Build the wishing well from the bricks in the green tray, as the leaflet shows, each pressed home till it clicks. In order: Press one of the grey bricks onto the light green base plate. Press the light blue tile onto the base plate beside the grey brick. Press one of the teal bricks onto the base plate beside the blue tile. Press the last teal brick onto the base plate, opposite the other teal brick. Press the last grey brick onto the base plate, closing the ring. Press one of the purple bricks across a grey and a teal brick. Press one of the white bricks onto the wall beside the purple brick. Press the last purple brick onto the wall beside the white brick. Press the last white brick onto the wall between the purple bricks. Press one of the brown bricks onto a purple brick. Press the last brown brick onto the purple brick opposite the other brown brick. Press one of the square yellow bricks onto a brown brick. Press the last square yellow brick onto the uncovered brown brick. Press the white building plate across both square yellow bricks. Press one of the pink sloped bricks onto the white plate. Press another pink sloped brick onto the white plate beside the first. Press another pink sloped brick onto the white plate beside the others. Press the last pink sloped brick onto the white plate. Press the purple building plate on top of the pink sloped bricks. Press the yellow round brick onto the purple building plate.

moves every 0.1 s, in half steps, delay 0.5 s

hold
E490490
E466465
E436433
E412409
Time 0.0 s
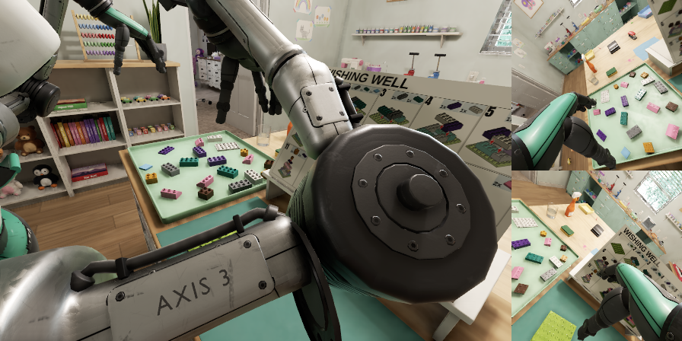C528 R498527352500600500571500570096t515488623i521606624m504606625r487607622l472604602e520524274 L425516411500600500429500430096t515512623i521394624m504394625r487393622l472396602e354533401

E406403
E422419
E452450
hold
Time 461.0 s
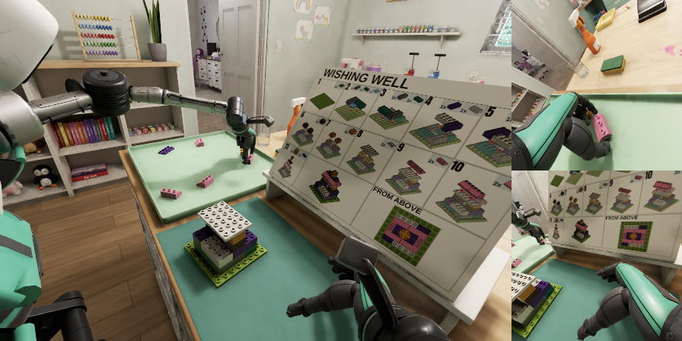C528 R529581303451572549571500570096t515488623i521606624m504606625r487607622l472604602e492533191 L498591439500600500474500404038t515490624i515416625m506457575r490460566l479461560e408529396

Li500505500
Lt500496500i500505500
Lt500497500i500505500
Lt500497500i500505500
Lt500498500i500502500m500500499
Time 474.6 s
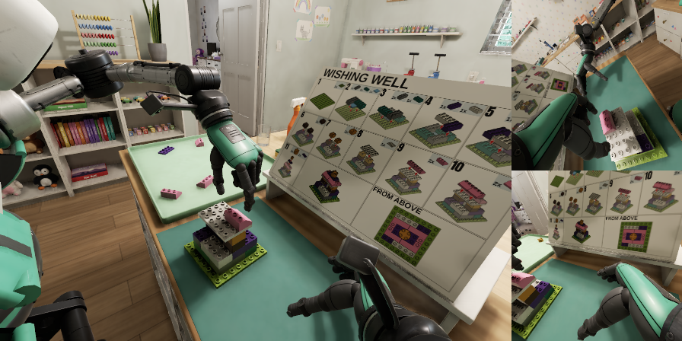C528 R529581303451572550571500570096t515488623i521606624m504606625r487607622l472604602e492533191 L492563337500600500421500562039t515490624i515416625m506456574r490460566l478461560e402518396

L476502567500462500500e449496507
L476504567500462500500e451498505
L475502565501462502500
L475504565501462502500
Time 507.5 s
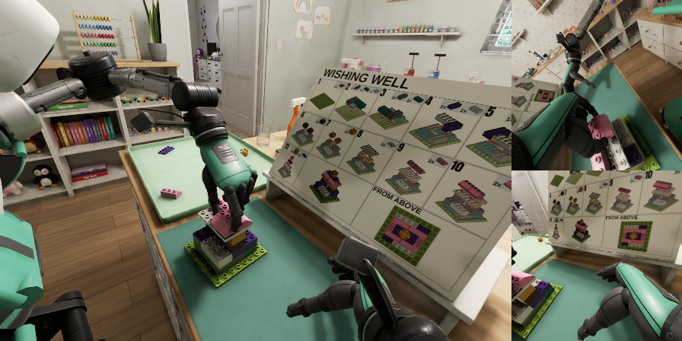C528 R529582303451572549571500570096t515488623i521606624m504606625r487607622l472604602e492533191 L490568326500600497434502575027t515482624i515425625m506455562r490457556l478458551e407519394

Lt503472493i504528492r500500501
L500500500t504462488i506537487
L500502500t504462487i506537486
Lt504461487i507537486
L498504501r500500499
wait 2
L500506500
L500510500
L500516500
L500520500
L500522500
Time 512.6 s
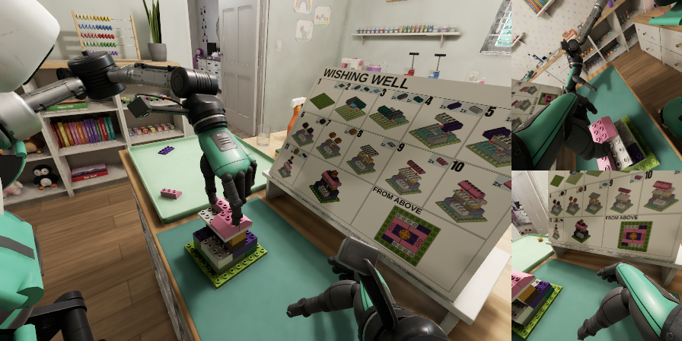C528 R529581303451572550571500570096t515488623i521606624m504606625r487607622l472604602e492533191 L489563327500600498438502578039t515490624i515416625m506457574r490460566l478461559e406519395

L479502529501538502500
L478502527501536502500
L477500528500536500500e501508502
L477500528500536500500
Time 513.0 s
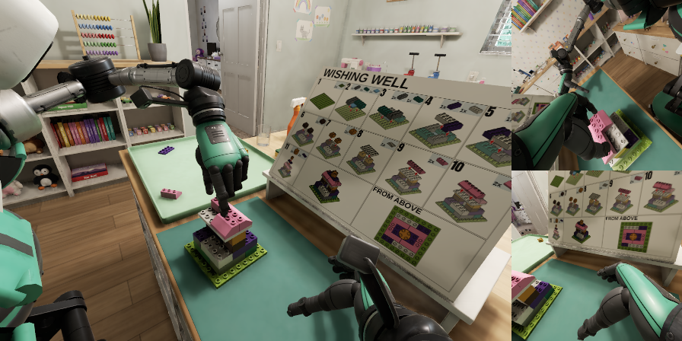C528 R529581303451572550571500570096t515488623i521606624m504606625r487607622l472604602e492532191 L484562332500600500454501589039t515490624i515416625m506457574r490460566l478461559e404522396

L477502528501536502500
L479500529501536502500
L479500529501536502500
L478500527501536502500
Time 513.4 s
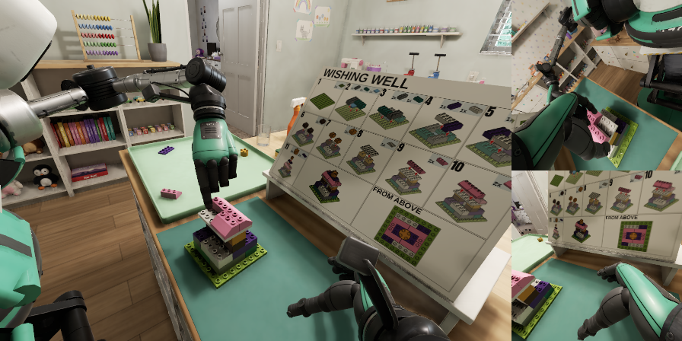C528 R529582303451572549571501570096t515488623i521606624m504606625r487607622l472604602e492533191 L479563338500600500480500598039t515490624i515416625m506457574r490460566l478461559e404527398

L477502528500536500500e504500499
L477502528500536500500
L478500530501536502500
L478500527501538502500
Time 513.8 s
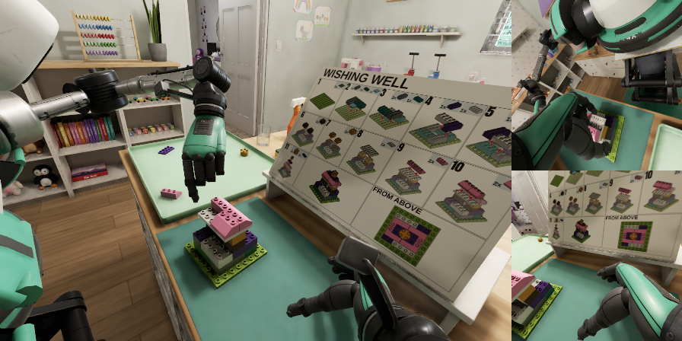C528 R529581303451572549571500570096t515488623i521606624m504606625r487607622l472604602e492533191 L475563344500600500507500600039t515490624i515416625m506457574r490460566l478461559e404529398

L478502527501538502500
L478504527501536502500
L478510524501536502500e499494498
L478516524500536500500e496484501
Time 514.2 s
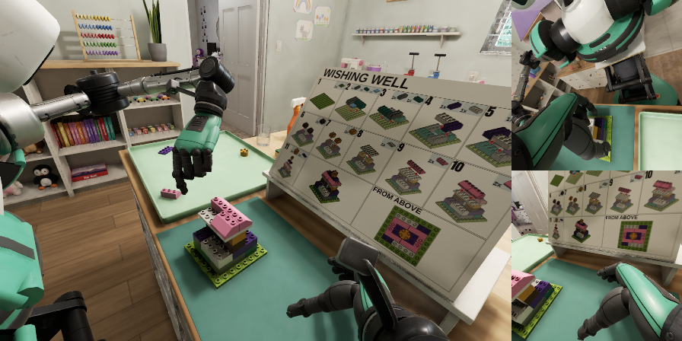C528 R529582303451572549571500570096t515488623i521606624m504606625r487607622l472604602e492533191 L470563351501600500534500594039t515490624i515416625m506457574r490460566l478461559e405530398

L478518524500536500500e494480499
L478520524501536502500e494482499
L480516523503536500500e494476499
L479520522500536500500e494480499
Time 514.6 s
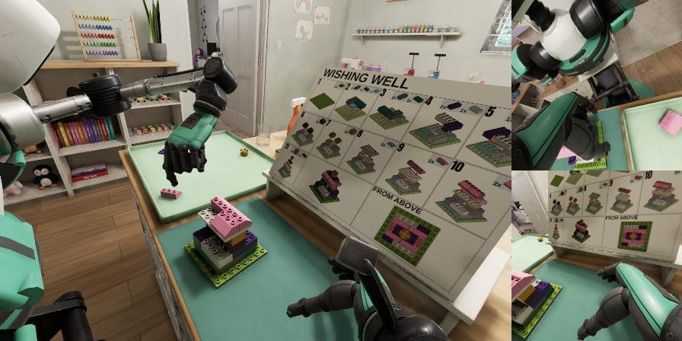C528 R529582303451572549571500570096t515488623i521606624m504606625r487607622l472604602e492533191 L465564357500600500561500579039t515490624i515416625m506457574r490460566l478461559e406531397

L482518522500536500500e494482499
L480516523500536500500e493480498
L477520523501536502500e492482499
L480516523500536500500e489474499
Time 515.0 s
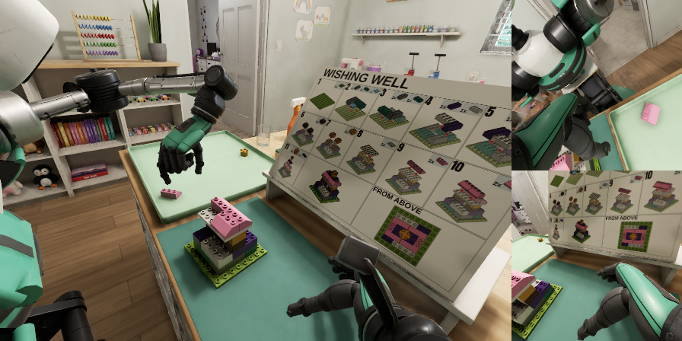C528 R529581303451572550571500570096t515488623i521606624m504606625r487607622l472604602e492533191 L461567362500600500578500563039t515490624i515416625m506457574r490460566l478461559e404528397

L480520523500536500500e490480500
L481518525500536500500e490484500
L478514524500536500500e486486501
L477516523503536500500e486486501
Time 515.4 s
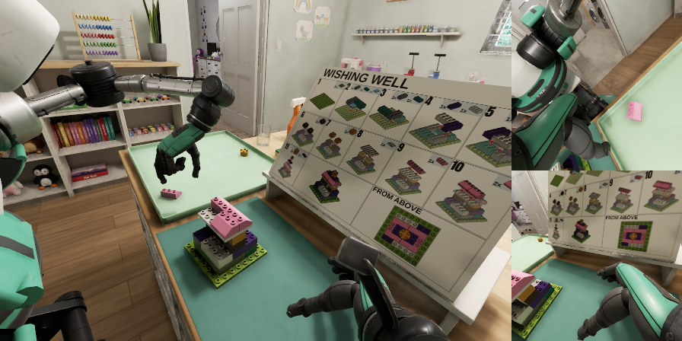C528 R529581303451572550571500570096t515488623i521606624m504606625r487607622l472604602e492533191 L456572368500600500593500536039t515490624i515416625m506457574r490460566l478461559e402523397

L477522523503536500500e481484502
L478530527500534500500e480480500
L478536530500528500500e480478500
L478540524500520500500e484492502
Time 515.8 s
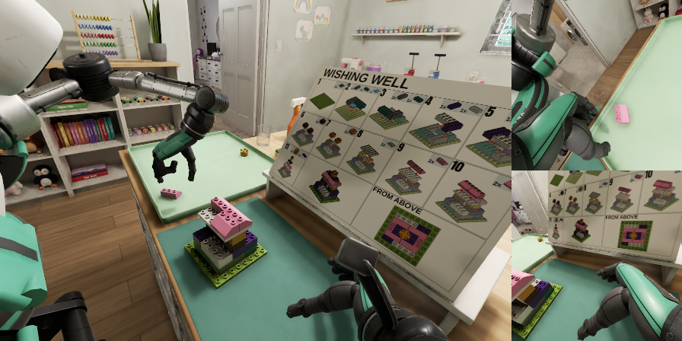C528 R529582303451572549571500570096t515488623i521606624m504606625r487607622l472604602e492533191 L452576373500600500600500510039t515490624i515416625m506457574r490460566l478461559e399519398

L485540514500512500500
L495532507
L498522504
L500510500
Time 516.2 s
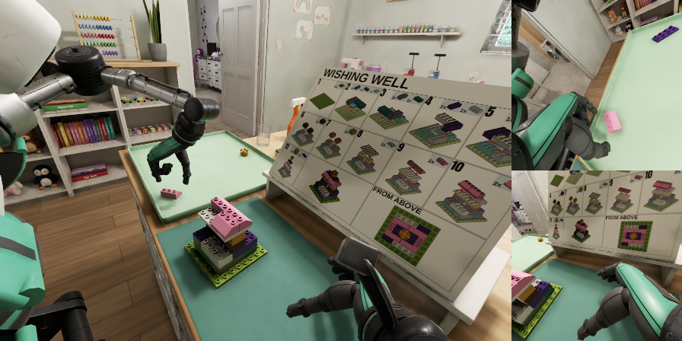C528 R529581303451572550571500570096t515488623i521606624m504606625r487607622l472604602e492533191 L447582379500600500599500484039t515490624i515416625m506457574r490460566l478461559e395515398

hold
L499500498
hold
L500500500
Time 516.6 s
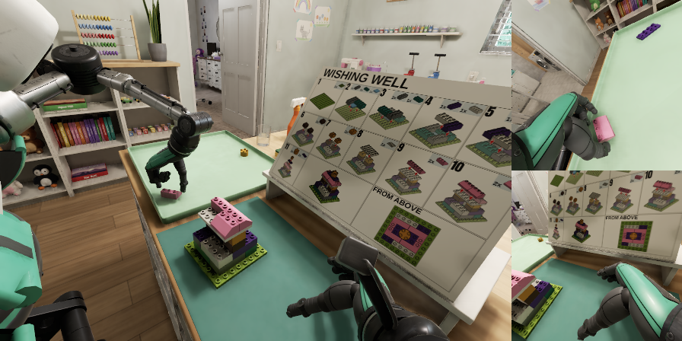C528 R529582303451572549571501570096t515488623i521606624m504606625r487607622l472604602e492533191 L444590381500600500597500476039t515490624i515416625m506457574r490460566l478461559e394517399

Lt500495500i500505500
L500500500500502500500
Li500505500
Lt500496500i500505500
Li500505500
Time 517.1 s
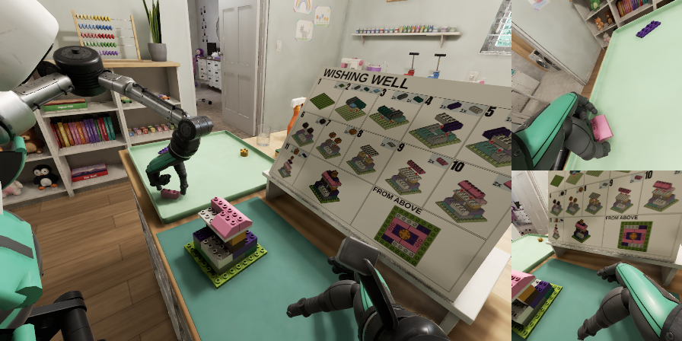C528 R529582303451572549571500570096t515488623i521606624m504606625r487607622l472604602e492533191 L444591381500600500597500477039t515490624i515416625m506457574r490460566l478461559e394518399

Lt500497500i500505500
Lt500501500i500501500
Lt501495499i501505499m500500499
Lt501489499i501510498m500500497r500500497l501499498
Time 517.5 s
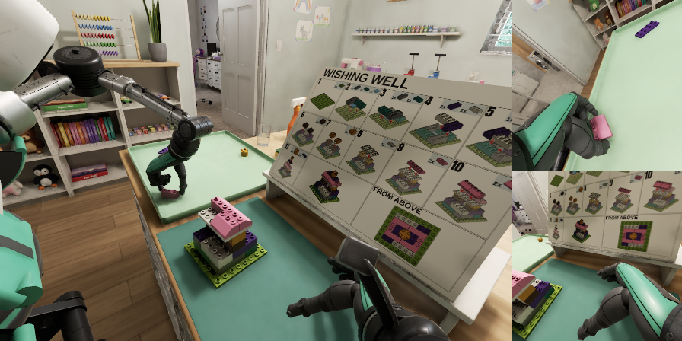C528 R529582303451572549571500570096t515488623i521606624m504606625r487607622l472604602e492533191 L444591381500600500597500476031t515485624i515422626m506457574r490460566l478461559e395518399

Lt501485498i501514497
Lm500500497r500500497l501500497
Lt501485498i502515498m500500497r500500497l500500498
Lm500500497r500500497l500500498
Lm500500497r500500497l500500498
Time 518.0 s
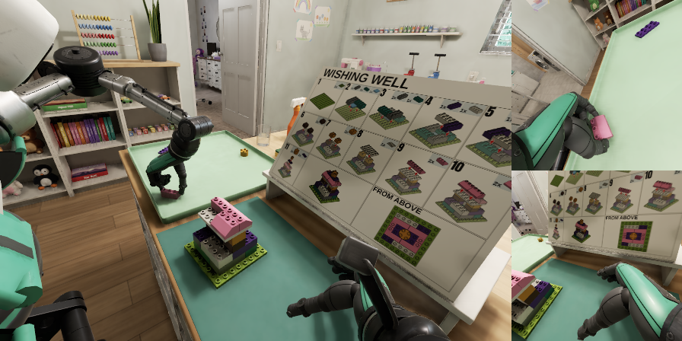C528 R529582303451572549571500570096t515488623i521606624m504606625r487607622l472604602e492533191 L444591381500600500597500476028t515484624i515425625m506457573r490460565l479461559e395518399

Lm500500497r500500497l500499498
L500498500
L500494500m500500497r500499498l500499498
L499488498
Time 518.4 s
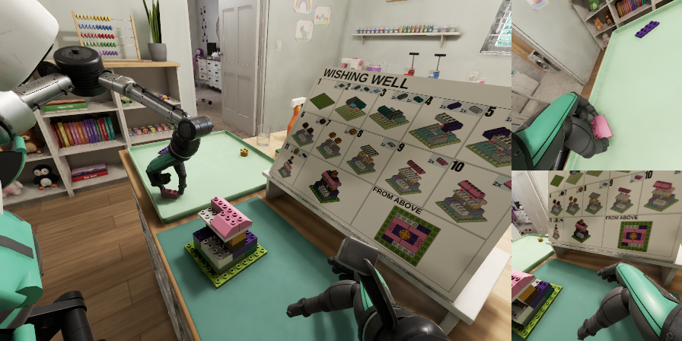C528 R529582303451572549571500570096t515488623i521606624m504606625r487607622l472604602e492533191 L444591381500600500597500476027t515483624i515426625m506457569r490460561l479460556e395518399

L499482498
L500476500m500499498r499499498l500499498
L500472500
L498476501
